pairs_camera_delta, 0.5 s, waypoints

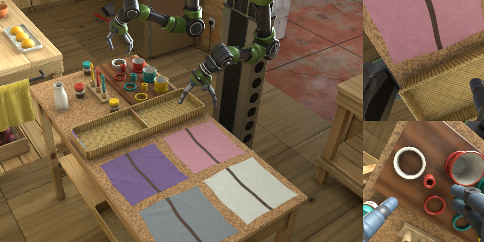R -308 -361 2143, -3 78 62, 96 19 -19, 73, tips 0 -45 146, 12 45 147, -12 46 147. L 70 -83 1831, -8 80 59, -99 -2 -12, 126, tips 0 75 145, 12 -74 147, -12 -74 147. Base. Camera 1183, 3 -79 -61

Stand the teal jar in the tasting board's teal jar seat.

R: position x=-160 y=+38 z=+3 rotation rx=-0.8 ry=+7.1 rz=+6.0 grip=+1 thumb thumb_x=+0 thumb_y=-2 thumb_z=+0 index index_x=+0 index_y=-1 index_z=+0 middle middle_x=+0 middle_y=-1 middle_z=+0 | L: position x=+0 y=+0 z=+0 | base forward=+0 left=+0 turn_left=+0.0
